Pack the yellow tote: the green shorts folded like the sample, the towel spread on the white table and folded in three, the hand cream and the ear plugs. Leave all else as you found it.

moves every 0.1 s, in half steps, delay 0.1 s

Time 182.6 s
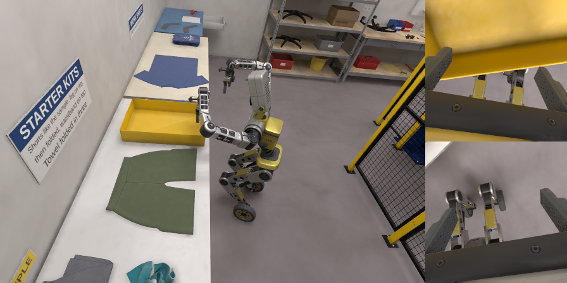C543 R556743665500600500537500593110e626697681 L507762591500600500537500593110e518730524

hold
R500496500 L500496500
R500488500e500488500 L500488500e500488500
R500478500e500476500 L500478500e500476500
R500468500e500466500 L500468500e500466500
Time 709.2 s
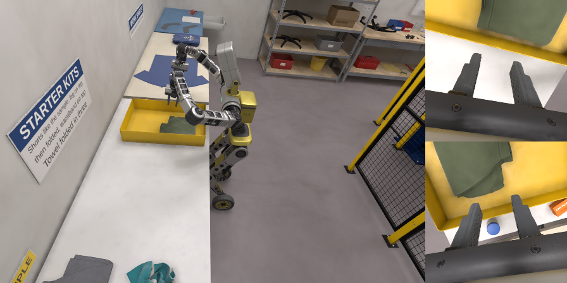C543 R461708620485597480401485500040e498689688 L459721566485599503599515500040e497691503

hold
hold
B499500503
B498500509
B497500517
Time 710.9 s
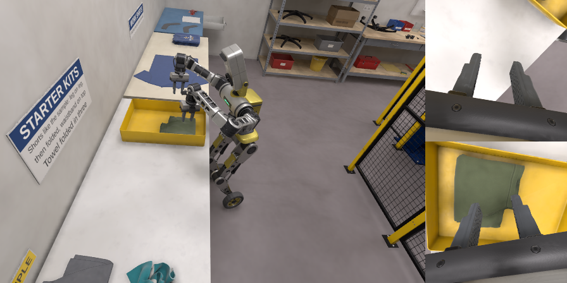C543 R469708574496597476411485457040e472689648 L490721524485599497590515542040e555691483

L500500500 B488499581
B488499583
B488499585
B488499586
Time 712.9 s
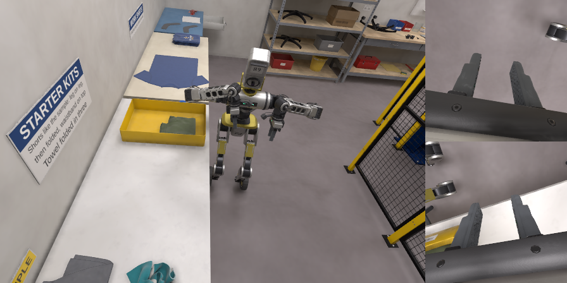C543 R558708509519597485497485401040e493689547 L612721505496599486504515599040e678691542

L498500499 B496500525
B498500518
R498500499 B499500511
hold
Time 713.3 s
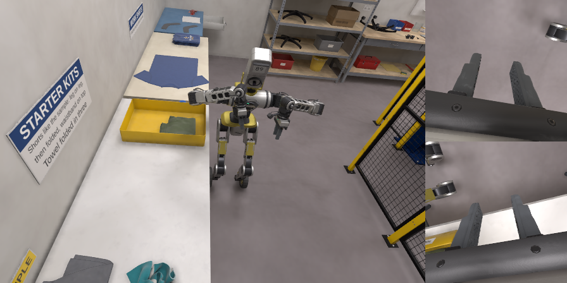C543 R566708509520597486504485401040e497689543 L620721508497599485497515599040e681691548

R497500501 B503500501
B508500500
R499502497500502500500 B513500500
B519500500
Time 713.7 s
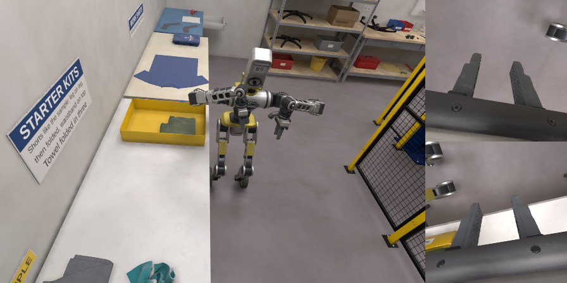C543 R566708507520597486504485401040e497689540 L620721507497599485497515599040e682691545

B524500500
B530500500
B535500500
B540500500
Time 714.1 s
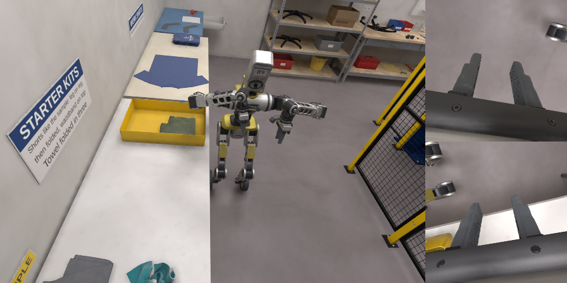C543 R566708496520597486503485401040e498689527 L620721496497599485497515599040e682691533

B544500500
R500500500 B549500500
B553500500
B557500500
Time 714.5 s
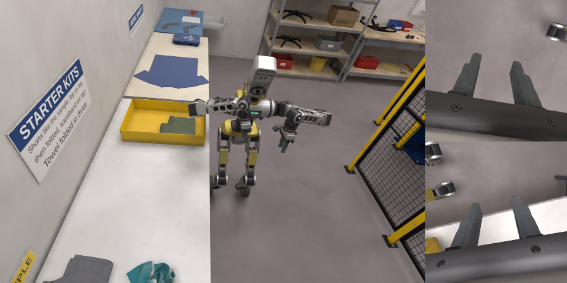C543 R567708476520597486503485401040e499689507 L621721476497599485497515599040e683691512

B560500500
B564500500
B567500499
B569500499
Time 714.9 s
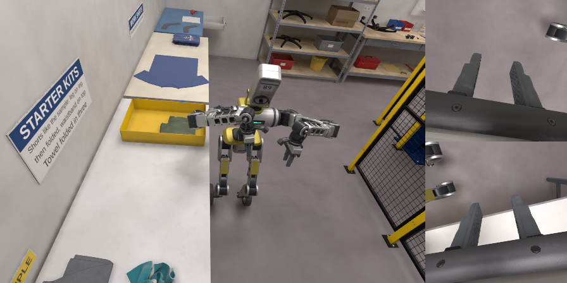C543 R568708450520597486503485401040e500689480 L623721449497599485497515599040e684691485

B571500500
B573500500
B574500500
B574500500
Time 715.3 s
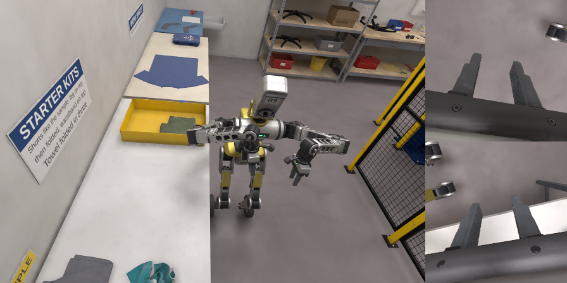C543 R570708419520597486503485401040e501689449 L624721418497599485497515599040e686691454

B575500500
B575499499
B575499499
B574500500
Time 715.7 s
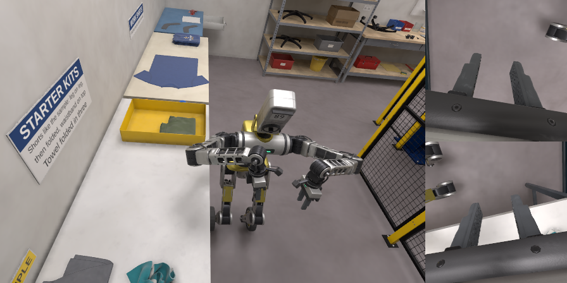C543 R571708387520597486503485401040e502689417 L625721386497599485497514599040e687691422

B573501500
B571500500
B569500500
B567500500
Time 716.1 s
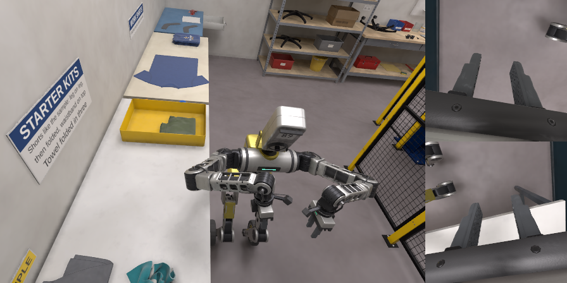C543 R572708355520597486503485401040e504689386 L627721355497599485497514599040e688691391

B564500500
L500500500 B560500500
B557500500
B553500499
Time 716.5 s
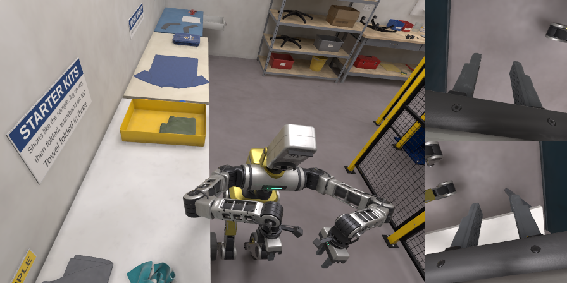C543 R573708328520597486503485401040e505689360 L628721328497599486497514599040e689691365

B549500499
B544500500
B540500500
B535500500
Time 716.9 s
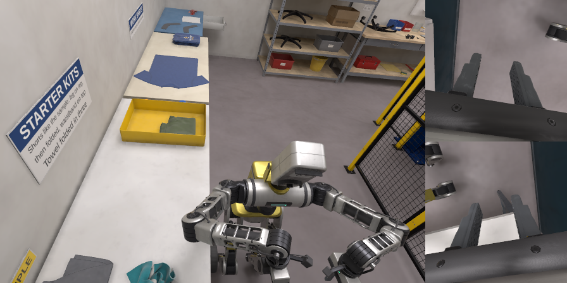C543 R574708308520597486503485401040e506689340 L628721308497599486497514599040e690691345

B530500500
B525500500
B519500500
B513500500
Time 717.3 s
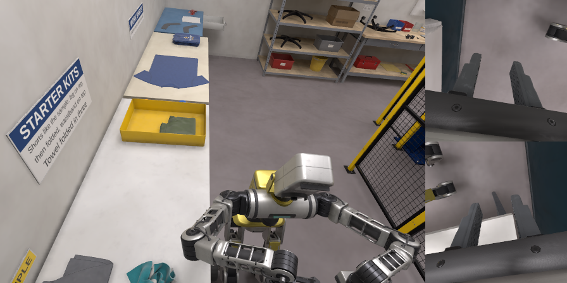C543 R575708296520597486503485401040e506689329 L629721295497599486497514599040e691691334

B508500500
B503500499
B501500494
B502500486
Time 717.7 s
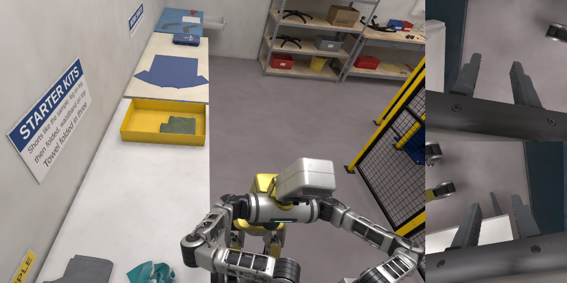C543 R575708293520597486502485401040e506689328 L629721292497599486497514599040e690691331

B504500477
B505500469
L498500499 B506500461
B507499453
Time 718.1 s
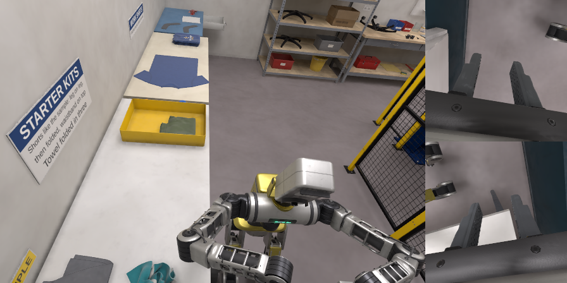C543 R567708293519597485495485401040e500689334 L621721289496599486505514599040e684691322

R497500501 B509499445
L497500501 B510500439
B510500433
B511499428
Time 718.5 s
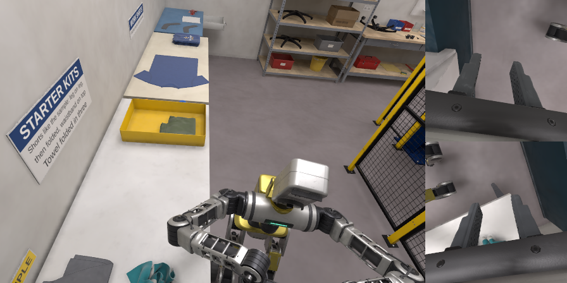C543 R549708296516597482478485403040e489689349 L601721283494599487521514597040e668691303

B511499424
L498500499498502499500 B512499421
R500500500 B512499418
L500500500500500500500 B513499417
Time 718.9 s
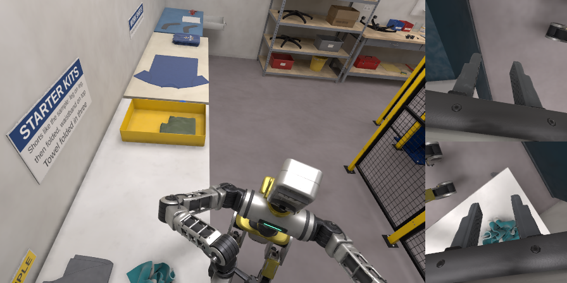C543 R526708305512597478457485411040e480689370 L574721280491599488544515589040e643691284

B513499417
B512499417
B512499418
B512499421
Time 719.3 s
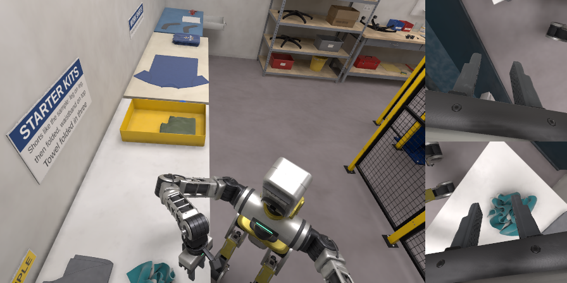C543 R504708321506597476436485424040e476689395 L544721284489599491564514575040e613691271

B512499425
L500500500 B511499429
B510500433
B509500439
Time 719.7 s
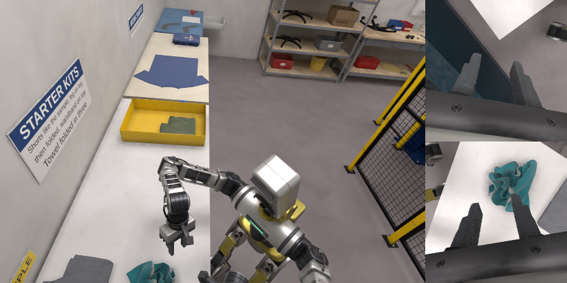C543 R488708338501597475421485440040e477689416 L519721294487599493579514559040e584691266

B508500446
B507499453
B506499461
R501500498 L501500498 B504500469
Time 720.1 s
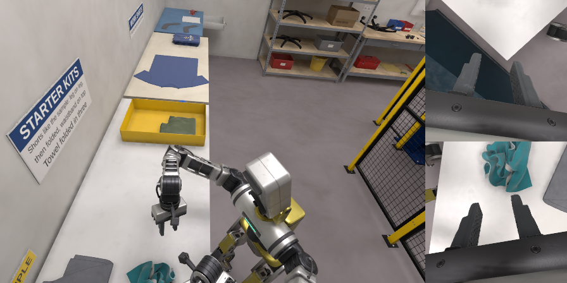C543 R480708353497597476413485453040e480689431 L504721304486599496587515546040e565691267

B503500478
B502500486
L503500499
hold
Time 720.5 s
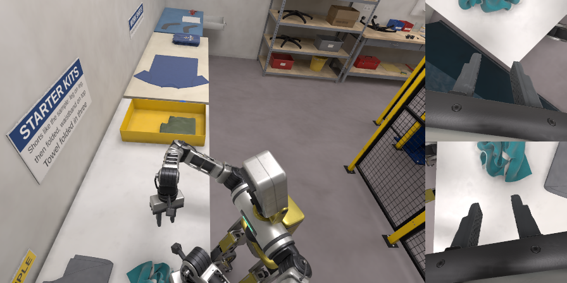C543 R478708358495597476410485459040e482689435 L498721308486599496590515541040e559691267

hold
hold
hold
R495518504503506499505
